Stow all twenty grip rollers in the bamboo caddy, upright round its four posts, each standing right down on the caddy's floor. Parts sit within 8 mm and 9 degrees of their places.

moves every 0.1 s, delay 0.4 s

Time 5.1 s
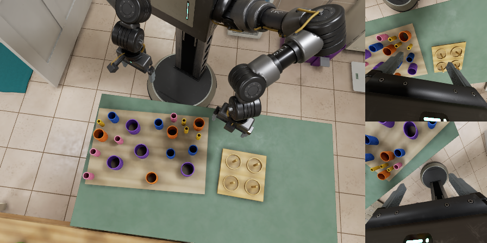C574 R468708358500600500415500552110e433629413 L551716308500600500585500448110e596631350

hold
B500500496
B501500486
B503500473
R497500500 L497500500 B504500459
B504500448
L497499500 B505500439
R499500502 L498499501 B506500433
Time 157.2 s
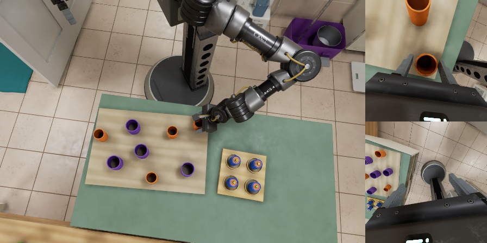C574 R411672397500600500459500591110e413593461 L527766324461592501503500600063e603675350

hold
hold
hold
hold
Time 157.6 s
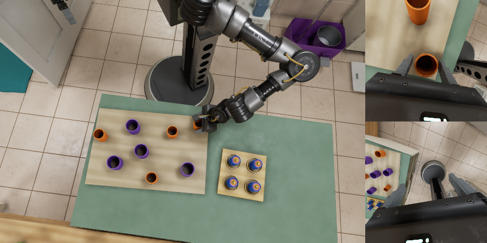C574 R411672397500600500459500591110e413593461 L527767324461592501503500600063e603676350

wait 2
L500491500
L500482500
L500473500
L500468500e503480500
L501465498500496500500
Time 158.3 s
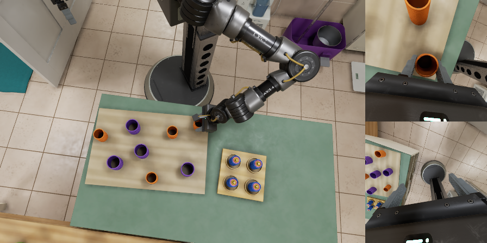C574 R411672397500600500459500591110e413593461 L527767324461592501503500600046e603676350

L504466494500491500500
L511470486500486500500
L517477479500482500500
L522486473500480500500e507492515
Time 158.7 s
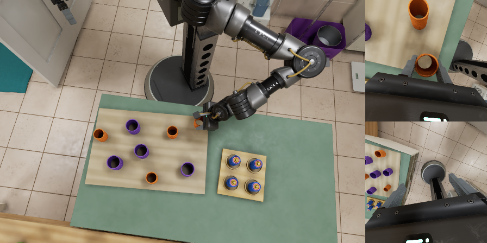C574 R411672397500600500459500591110e413593461 L527757324461592501503500600046e604669350

L524493470500480500500e505498512
L525497468500481500500e503502508
L525499469499481500500e501501504
L525501470499481500500e501500503
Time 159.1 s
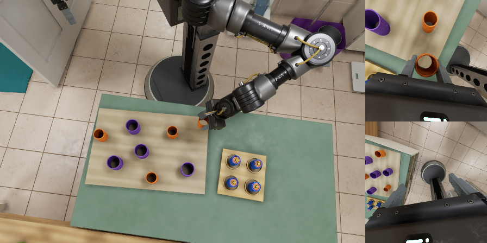C574 R411672397500600500459500591110e413593461 L531745319462592494485500599046e607660354

L526501469499480500500e501502503
L526500470500481500500e499503498
L526500470500481499500e499501497
L526500470500481499500e498502495
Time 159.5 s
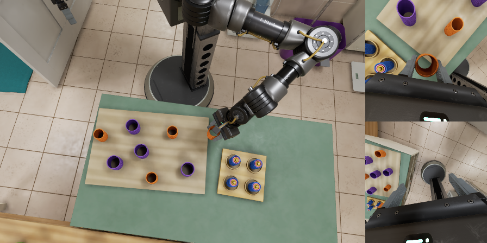C574 R411672397500600500459500591110e413593461 L541743306464592484458499591046e608660357

L526500469499481499500
L526501470499481500500
L526501471500481500500
L526500471500481500500
